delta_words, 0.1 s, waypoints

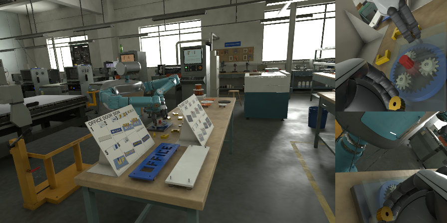R -120 455 1524, 6 100 5, -18 -4 98, 22, tips 15 27 125, 21 65 126, 4 63 125. L -59 454 1680, 3 100 0, -41 1 91, 22, tips 15 -28 124, 21 -65 125, 4 -64 125. Base. Camera 518, -1 23 97, 100 6 0

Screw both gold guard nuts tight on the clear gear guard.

R down 1 tipaway 2 cw 22 tipleft 1 close 19t501519494i499490497m500496499 L up 1 tipaway 1 cw 23 close 21t503473490i499517493m501508496 B500500500
